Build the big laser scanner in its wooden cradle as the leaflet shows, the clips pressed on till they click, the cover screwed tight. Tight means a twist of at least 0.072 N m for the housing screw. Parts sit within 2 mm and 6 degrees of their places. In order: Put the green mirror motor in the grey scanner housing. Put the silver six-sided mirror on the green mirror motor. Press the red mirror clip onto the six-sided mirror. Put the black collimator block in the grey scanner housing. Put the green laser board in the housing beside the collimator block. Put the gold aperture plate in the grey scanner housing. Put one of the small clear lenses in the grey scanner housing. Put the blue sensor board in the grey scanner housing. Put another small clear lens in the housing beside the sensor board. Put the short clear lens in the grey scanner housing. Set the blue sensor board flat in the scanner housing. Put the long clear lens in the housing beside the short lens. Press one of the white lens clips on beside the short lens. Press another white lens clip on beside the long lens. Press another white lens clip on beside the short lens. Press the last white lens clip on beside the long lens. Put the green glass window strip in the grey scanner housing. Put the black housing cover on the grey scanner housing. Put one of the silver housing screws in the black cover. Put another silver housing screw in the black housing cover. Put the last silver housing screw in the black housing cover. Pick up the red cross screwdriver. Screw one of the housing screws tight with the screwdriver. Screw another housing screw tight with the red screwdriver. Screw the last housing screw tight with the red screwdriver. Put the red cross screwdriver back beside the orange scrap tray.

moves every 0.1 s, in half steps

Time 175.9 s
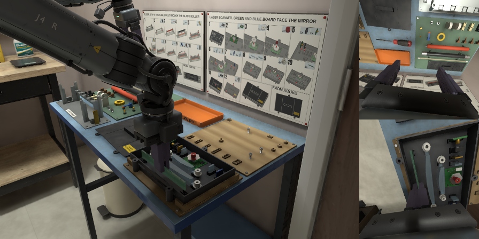C524 R485591375500600500579500562003e426487328 L459543487516598510448500585094e373501441

R500510500
R502510500
R500510500
R500510500
R500510500
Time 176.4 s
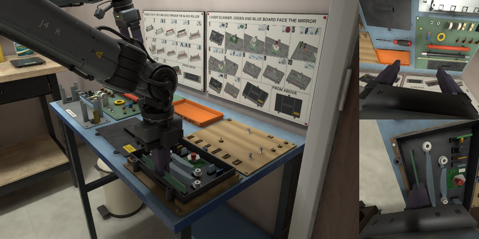C524 R485594376500600500579500562003e427488329 L459543487516598510448500585094e373501441

R500506500
R500500500
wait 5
R500500500500500500514
R500500500500500500506
hold
hold
